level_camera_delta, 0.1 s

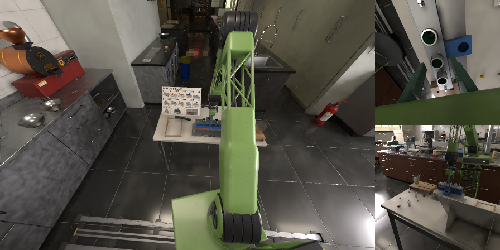R 203 762 802, 0 100 0, 6 0 100, 54. Base. Camera 938, 0 72 69, 100 0 0

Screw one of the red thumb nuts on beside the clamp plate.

R500500500 B499499500
